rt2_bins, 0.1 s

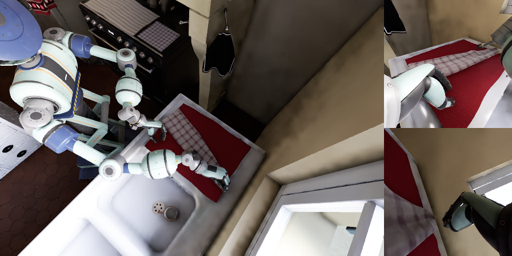R 798 -539 974, 31 -63 -71, 88 -10 47, 0, tips 15 42 124, 21 51 126, 4 50 125, -12 51 122. L 513 -270 944, 11 -53 -84, -92 -37 11, 21, tips 15 -29 125, 21 -64 126, 4 -64 125, -13 -65 121. Camera 607 -625 1842, 8 41 -91, 99 -12 4

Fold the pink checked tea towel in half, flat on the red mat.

0 129 128 125 127 128 128 255 127 122 131 128 131 130 128 130 128 128 128 128 128 128 128 128 128 128 200 128 128 128 128 128 128 128 128 128 128 128 128
